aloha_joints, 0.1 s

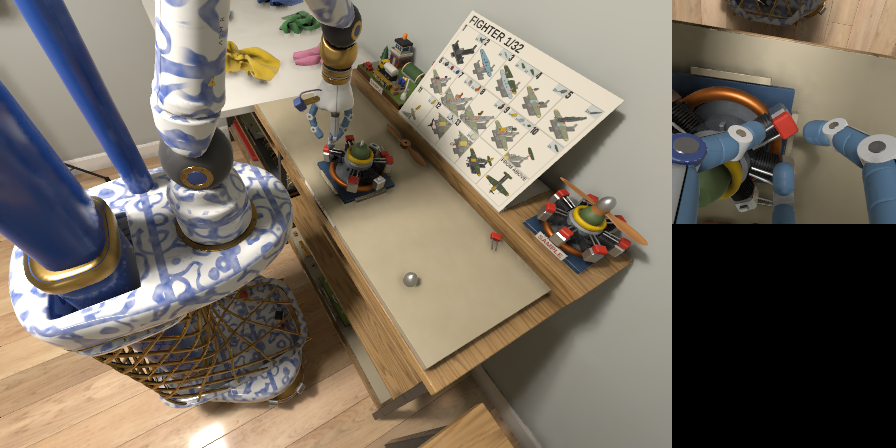R joints 15 8 35 129 -7 45 -44, 371 105 954, 0 0 -100, 36 93 0, 34, tips 0 -25 147, 22 13 147, -22 12 147. Torso joints 518. Base. Camera 37 -445 1451, 35 49 -80, 88 -47 10
[0.256, 0.138, 0.618, 2.245, -0.118, 0.787, -0.762, 0.24, 0.000, -0.025, 0.147, 0.022, 0.013, 0.147, -0.022, 0.012, 0.147, 0.518, 0.000, 0.000, 0.000]

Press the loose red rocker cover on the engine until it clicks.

[0.241, 0.136, 0.617, 2.255, -0.144, 0.775, -0.728, 0.24, 0.000, -0.024, 0.147, 0.021, 0.012, 0.147, -0.021, 0.012, 0.147, 0.518, 0.000, 0.000, 0.000]
